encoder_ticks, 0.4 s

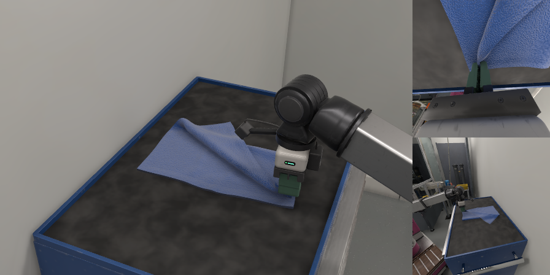R joints -33 106 187 198 0 -106 -17, 687 484 31, 0 0 -100, 77 -64 0, 3. Camera 63 907 610, 78 -32 -54, -37 -93 2
1674,3254,187,198,2047,841,1849,3

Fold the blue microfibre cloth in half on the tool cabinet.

1670,3251,185,196,2046,843,1896,28
